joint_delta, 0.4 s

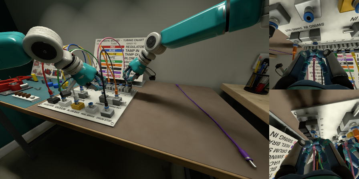R joints 87 21 -91 53 113 -36 -67, 629 35 97, 31 56 -77, -36 82 45, 3, tips 0 -4 121, 6 0 122, 0 13 122, -14 0 122. L joints 49 47 -50 109 46 -65 -10, 535 149 92, 55 -33 -77, -11 88 -46, 5, tips 0 6 122, 3 0 122, 0 -13 121, -14 0 121. Torso joints 487. Base. Head 0 25. Camera 169 0 251, 91 0 -43, 0 -100 0

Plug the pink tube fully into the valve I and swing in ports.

R489489506481500499486497t500506497i488500493m500490495r510500495 L493499497498493507499495t500486491i479500485m500517489r518500490 B500500500
